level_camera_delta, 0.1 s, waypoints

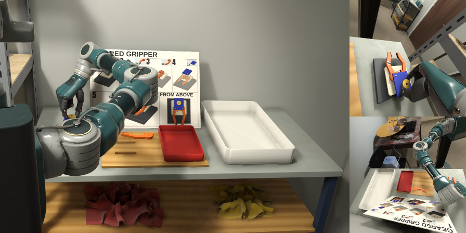R -315 572 1241, -1 100 2, -67 1 -74, 11, tips 17 29 124, 15 66 125, 7 44 63, -10 42 56, -22 42 51. Base. Camera 656, 3 41 91, 100 -7 0

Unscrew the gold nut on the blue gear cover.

R500499501499395498489t500515495i502484495m500500500r500499501l501499501 B500499500
